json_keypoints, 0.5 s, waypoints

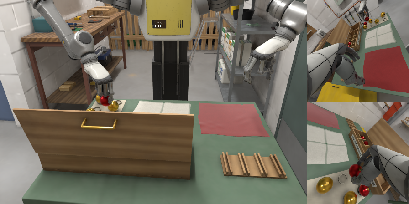R 527 -223 114, 1 1 -100, 70 71 1, 29, tips 13 18 134, 16 77 136, 7 49 68, -11 47 60. L 502 346 202, 0 0 -100, -46 89 -1, 68, tips 12 -9 134, 26 -93 136, 7 -93 135, -11 -44 71. Base. Camera 1345 71 539, -88 -12 -47, -11 99 -3
{"right": {"points": [526.1, -224.3, 234.3, 509.7, -241.0, 114.1, 544.0, -206.0, 114.6], "thumb": [13.2, 17.8, 134.2], "index": [16.3, 77.2, 135.5], "middle": [7.0, 48.7, 67.5], "ring": [-10.8, 47.1, 60.0]}, "left": {"points": [501.7, 346.8, 321.7, 481.8, 385.5, 201.5, 522.5, 307.2, 201.9], "thumb": [11.7, -8.8, 134.3], "index": [25.7, -93.1, 135.5], "middle": [7.1, -93.4, 135.4], "ring": [-10.8, -43.8, 71.3]}, "base": [0.0, 0.0, 0.000]}

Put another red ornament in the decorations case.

{"right": {"points": [688.0, -126.9, 252.9, 687.1, -134.6, 132.0, 712.0, -112.0, 135.1], "thumb": [13.2, 29.8, 132.2], "index": [17.5, 65.7, 133.4], "middle": [7.0, 49.2, 67.9], "ring": [-10.8, 47.2, 60.0]}, "left": {"points": [502.5, 347.0, 321.3, 482.6, 385.8, 201.1, 523.3, 307.4, 201.5], "thumb": [11.8, -9.2, 134.3], "index": [25.7, -92.7, 135.5], "middle": [7.0, -92.9, 135.4], "ring": [-10.8, -43.8, 71.4]}, "base": [0.1, 0.1, 0.000]}
